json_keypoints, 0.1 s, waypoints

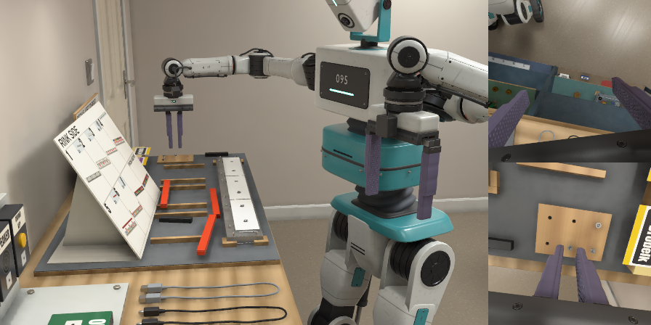R 378 -616 62, 0 -1 -100, 93 -36 0, 19. L 310 400 180, 0 0 -100, 0 100 0, 128. Base. Camera 972 1128 531, -42 -86 -28, -90 44 -1
{"right": {"points": [377.8, -615.2, 182.4, 359.6, -608.7, 62.3, 396.1, -623.0, 62.4]}, "left": {"points": [309.5, 399.8, 300.3, 309.5, 473.7, 180.3, 309.6, 325.7, 180.4]}, "base": [0.0, 0.0, 0.000]}

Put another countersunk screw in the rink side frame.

{"right": {"points": [378.8, -615.9, 155.3, 360.4, -608.5, 35.4, 396.9, -622.8, 35.3]}, "left": {"points": [310.1, 398.8, 301.1, 310.1, 472.8, 181.0, 310.2, 324.8, 181.1]}, "base": [0.0, 0.1, 0.000]}
